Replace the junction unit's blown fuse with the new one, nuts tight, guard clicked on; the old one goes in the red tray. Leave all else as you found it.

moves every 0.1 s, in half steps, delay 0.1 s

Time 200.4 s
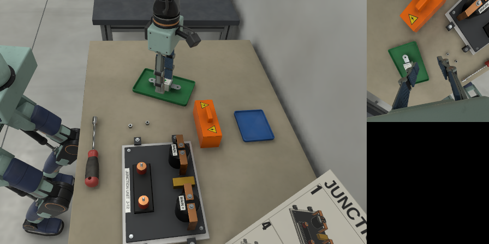C550 R502638406501600501468501405056e418538412

R501530558502498500500
R501530556
R501530556502498500500
R501530558502496500500
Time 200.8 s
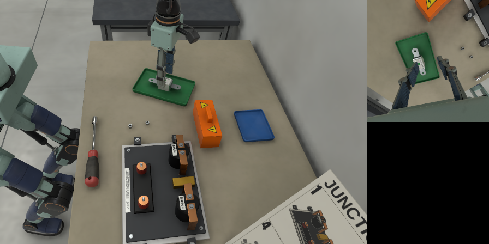C550 R503644419500600502469502405056e420540416

R500526551
R500516533
hold
hold
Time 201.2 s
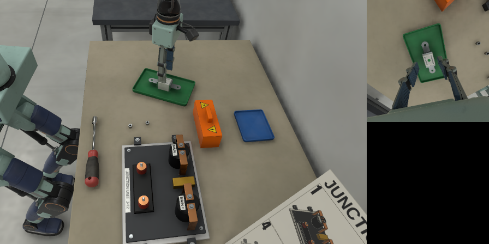C550 R503649428500600502471502404056e423542420

hold
R500506498500500500497
R500514498
R500524498500500500494
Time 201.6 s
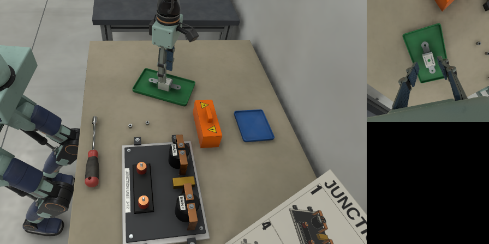C550 R503650428500600502471502404053e423542420

R499530498500498500493
R499532496
R499532496
R500526498
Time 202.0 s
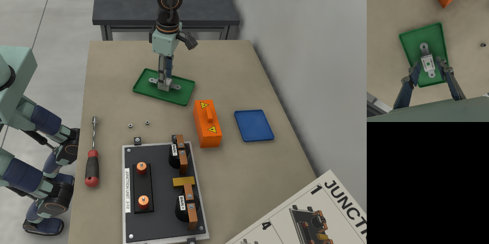C550 R502657427500600502471502404046e426544420

R500518498
hold
R498502500500500500497
R500500500
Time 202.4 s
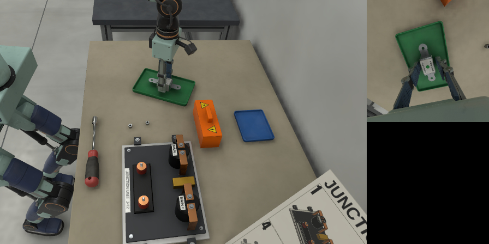C550 R502660427500600502472502404046e427545420

hold
hold
hold
R500500500500500500460
R500500500500500500460
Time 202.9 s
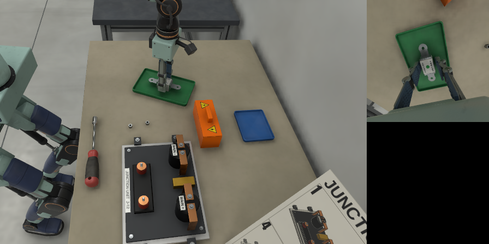C550 R502660427500600502472502404042e427545420

R500500500500500500462
hold
hold
hold
